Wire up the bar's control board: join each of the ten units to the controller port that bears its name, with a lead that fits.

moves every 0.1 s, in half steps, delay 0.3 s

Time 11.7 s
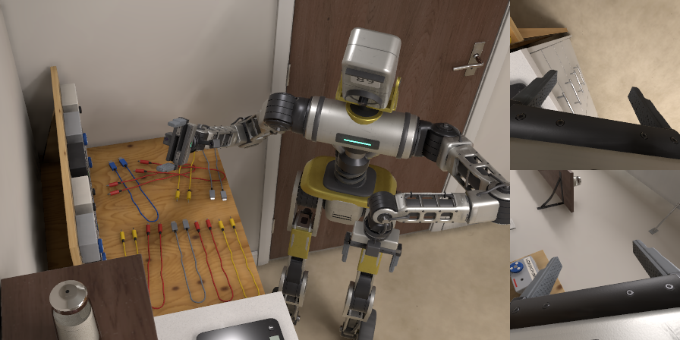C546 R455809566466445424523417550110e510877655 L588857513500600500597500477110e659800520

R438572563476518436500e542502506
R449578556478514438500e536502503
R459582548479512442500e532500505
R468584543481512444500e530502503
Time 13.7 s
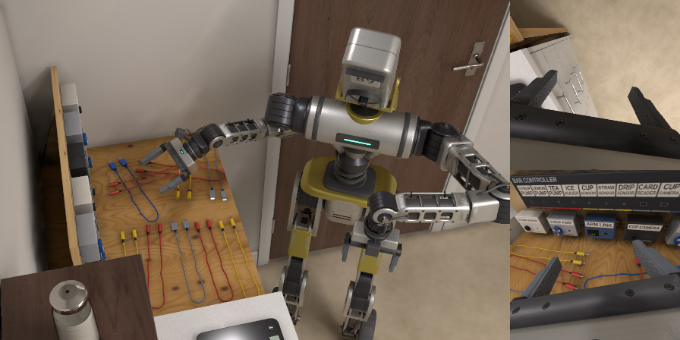C546 R439876600420539454446489584110e540873665 L588857513500600500597500477110e660800520

R502504500
hold
hold
L487492487493502505500
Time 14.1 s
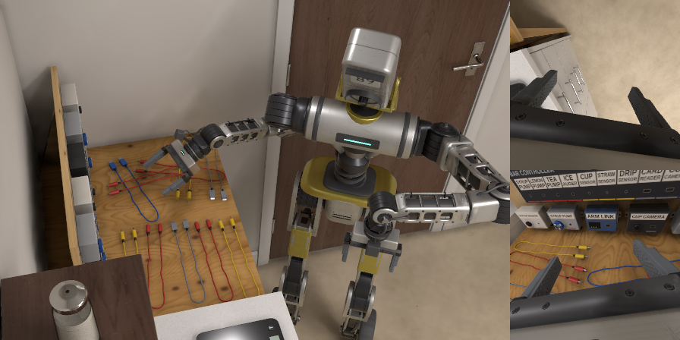C546 R440877600422542453446493584110e541873665 L588857513500600500597500477110e659800519

L471484471487504513500
L452470455480506522500
L439456442473510530500
L428438433465514533500
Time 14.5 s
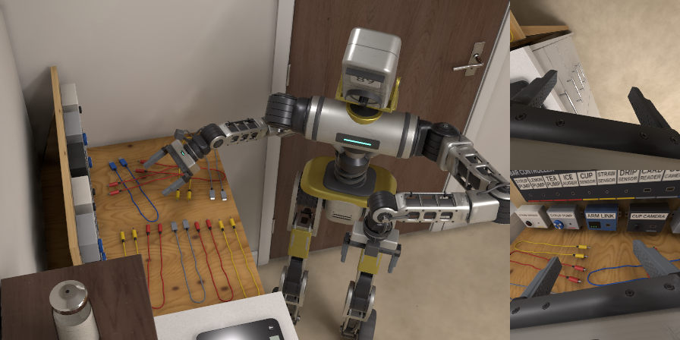C546 R440877600422542453446493584110e540873665 L586855511497600497597502476110e659800520

L420424428459516534500e490482503
L420410430457516536500e490480503
Re505506492 L426402433457518534500e492484503
L433394442455518532500e492484503
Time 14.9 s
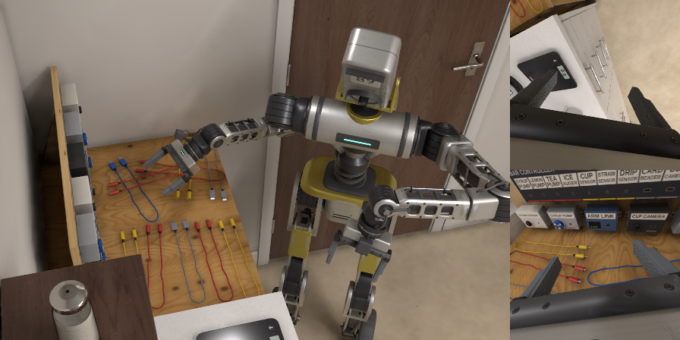C546 R440877600422542453446492584110e540873665 L572845499475594477593516466110e658799519

L436388448453518532500
L440380456453518530500
L447378465453518528500
L452374474451518526500e491482505
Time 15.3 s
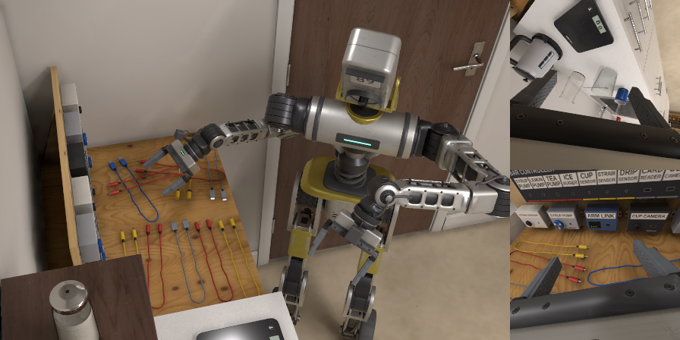C546 R440878600422542453446493584110e541874664 L557824485450574454582523448110e655795520

L458370480450518523500e491482505
L463368491448518521500e491482505
L468368499448518521500e491484505
L473366508448516521500e491480507
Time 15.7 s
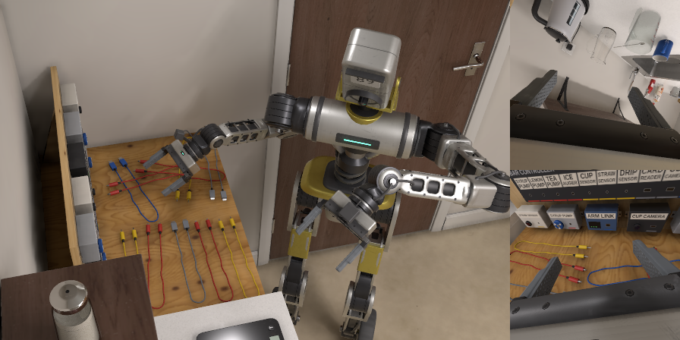C546 R440877600422542453446492584110e541874664 L546797478431544442570517430110e653792521

L476366516446516519500
L482366526444516517500
L487370535444514515500
L492372545442514515500
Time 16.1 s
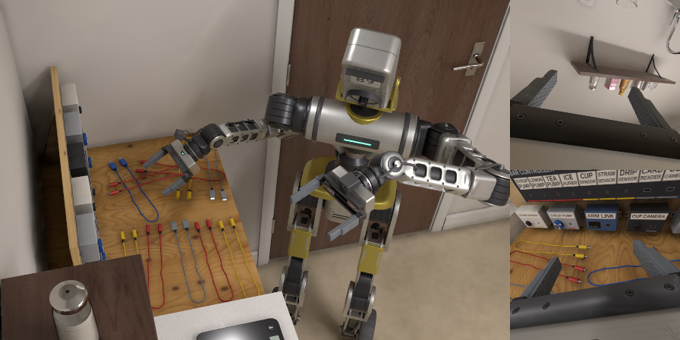C546 R440877600422542453446493584110e541874664 L539769479420510441559497419110e651788522

L495376554440514515500e489484507
L498382562437512512500e489480509
L501386572435512512500
L504392583435512512500
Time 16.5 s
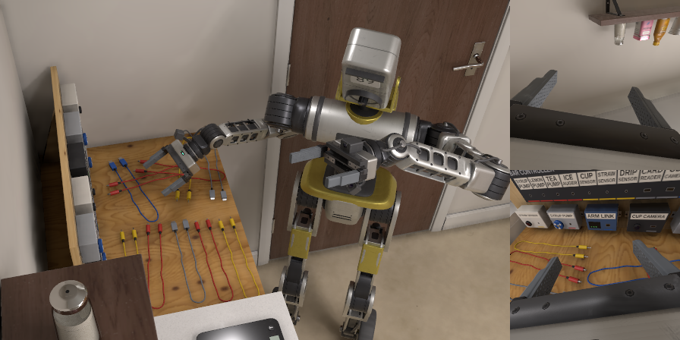C546 R440877600422542453446493584110e541874664 L537741487415478453552468421110e648785523

L508400589433510510500
L509410595429508508500
L509422599427508507500
L509438601427506507500
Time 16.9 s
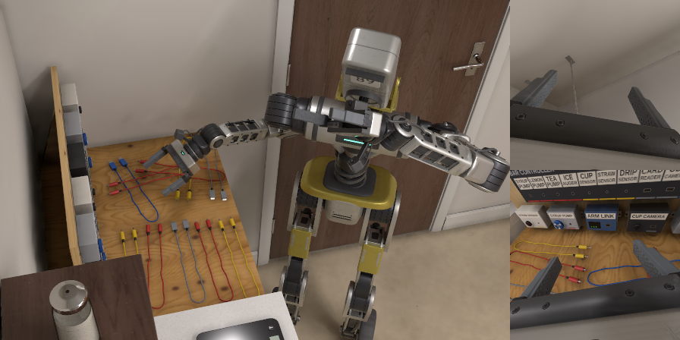C546 R440877600422542453446492584110e541874664 L537715506414452481549434443110e645779526

L509452601429504506500
L509464601429504504500
L507476599428504501500
L506490593428502501500
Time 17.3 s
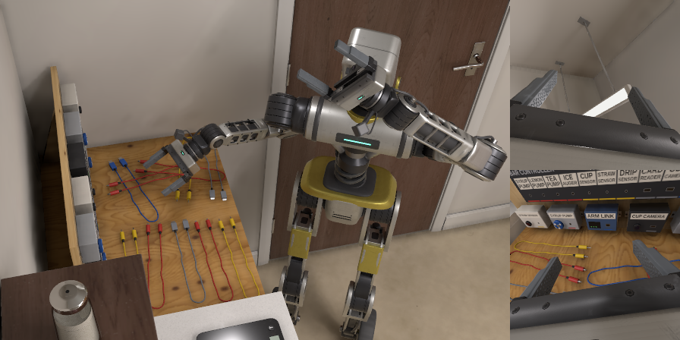C546 R440878600422542453446492584110e541874664 L539701527416447513551416483110e642773530

L504502587428500499500
L503514577428500497500
L500524568428498495500
L497534558428498491500
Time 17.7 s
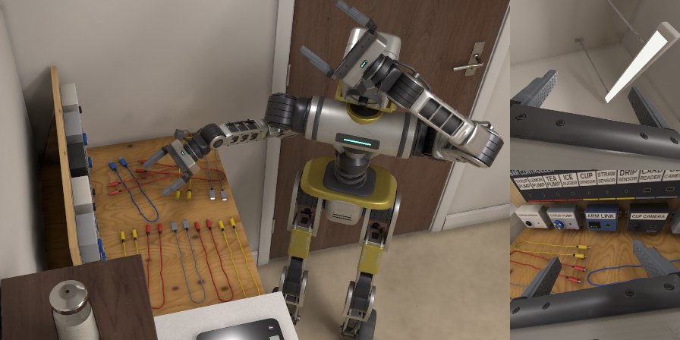C546 R440877600422542453446493584110e541874664 L540698545417458537551417522110e640768534

L496540548429496489500
L497546534429496487500
L498552520429494483500
L499558506432494480500
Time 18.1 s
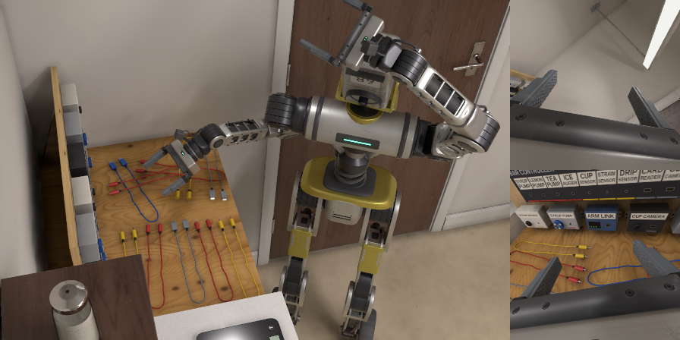C546 R440877600422542453446493584110e541874664 L540705560415491551546442567110e637761542

L502560496432492476500
L510562483434492472500
L516560475439492468500
L521554470449492467500
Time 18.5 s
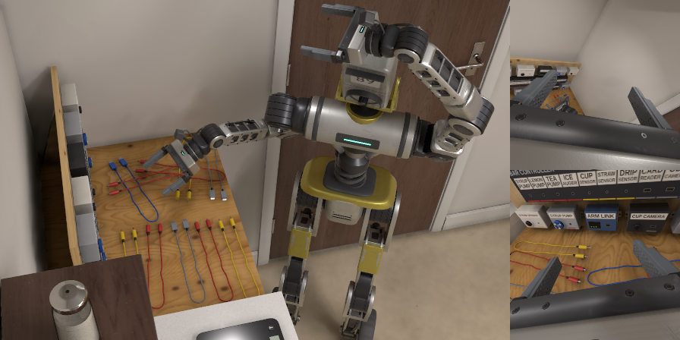C546 R440877600422542453446492584110e541874664 L540717562414528542537477590110e634755550

L523544472459492470500
L518530480472494475500
L513518485483496484500
L507510493491498491500
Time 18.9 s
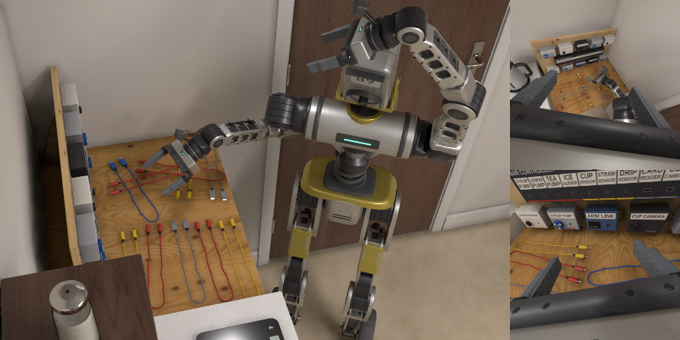C546 R440877600422542453446493584110e541874664 L543727557421556523530504595110e631752556

hold
hold
hold
hold
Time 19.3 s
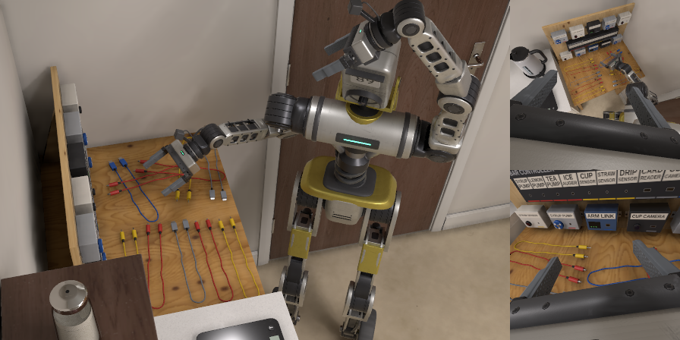C546 R440877600422542453446493584110e541874664 L546730554427567514529512595110e629751559

hold
R500498500500508496460
R496498496503516492460
R488502483505528486460
R477510468508536481460
R462518454506546476460
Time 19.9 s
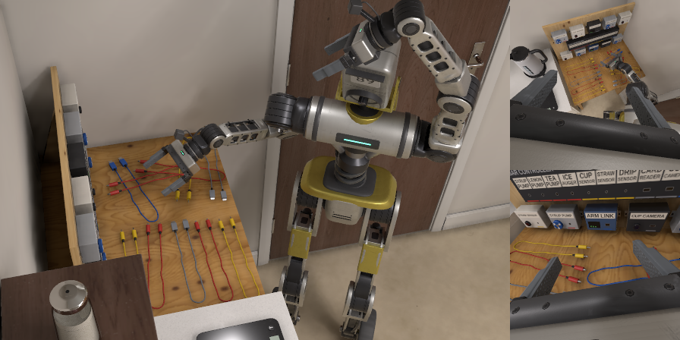C546 R440877600421544456449493586096e540877661 L546730554427567514529512595110e628751560

R455524444504552474483
R459524442502556476500e411528357
R467522447500558480500e428510369 Le504498504
R474520455497558486500
